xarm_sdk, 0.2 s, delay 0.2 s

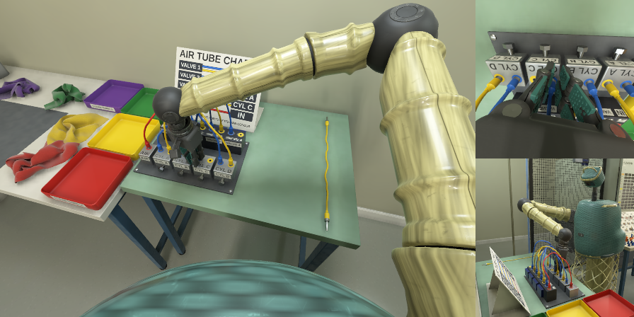R 600 150 905, 15 -8 -99, 48 88 0, 12. Camera 129 1 1447, 65 1 -76, 2 -100 0
arm.set_servo_cartesian([600.1, 149.9, 905.3, 179.9, 9.6, 151.2])
arm.set_gripper_position(95)

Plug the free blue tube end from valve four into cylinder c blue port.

arm.set_servo_cartesian([600.5, 149.8, 908.9, 179.8, 9.9, 151.1])
arm.set_gripper_position(210)
